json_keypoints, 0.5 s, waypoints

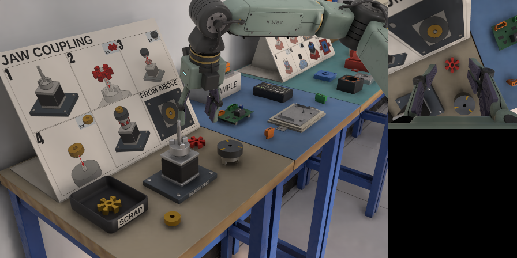R 682 171 931, 26 -2 -97, -8 -100 0, 64. Camera -57 602 1322, 78 -44 -45, -50 -87 -1
{"arm": {"points": [651.6, 174.0, 1047.1, 685.8, 213.0, 931.1, 679.0, 129.6, 931.2]}}

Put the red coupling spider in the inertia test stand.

{"arm": {"points": [650.8, 173.9, 990.2, 685.5, 213.0, 874.4, 678.2, 129.6, 874.3]}}
